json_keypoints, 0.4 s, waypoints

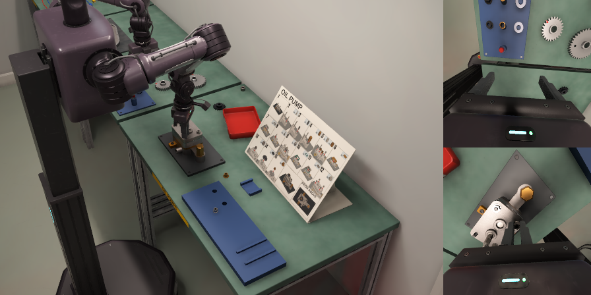R 366 -21 87, 0 0 -100, -67 -74 0, 12. L 371 355 171, 0 0 -100, 100 1 0, 98. Base. Camera -247 -1406 1256, 37 68 -63, 87 -49 0
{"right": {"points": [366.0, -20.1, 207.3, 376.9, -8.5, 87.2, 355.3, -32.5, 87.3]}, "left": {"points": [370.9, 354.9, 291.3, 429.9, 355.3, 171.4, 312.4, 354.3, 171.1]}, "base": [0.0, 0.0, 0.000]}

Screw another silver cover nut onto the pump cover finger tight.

{"right": {"points": [366.0, -19.1, 206.7, 375.0, -15.7, 86.7, 356.6, -23.6, 86.7]}, "left": {"points": [370.7, 355.0, 291.1, 429.8, 355.6, 171.3, 312.3, 354.6, 170.9]}, "base": [-0.2, 0.0, 0.000]}
